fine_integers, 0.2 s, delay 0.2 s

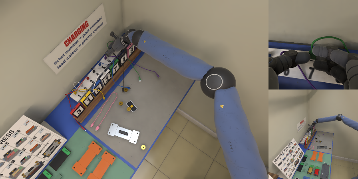R 451 -1290 879, 52 -30 -80, -66 -73 -15, 4, tips 0 -18 160, 15 7 162, -15 11 159. Base. Camera 427 -610 1880, -8 -35 -94, -98 19 1
45054,-128978,87949,26799,-11073,9577,434,0,-1758,16013,1517,739,16180,-1517,1114,15935,0,0,0

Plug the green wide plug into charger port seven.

44866,-128736,87776,26904,-11155,9425,0,0,-1164,15709,1517,140,15890,-1517,1177,15943,0,1,2
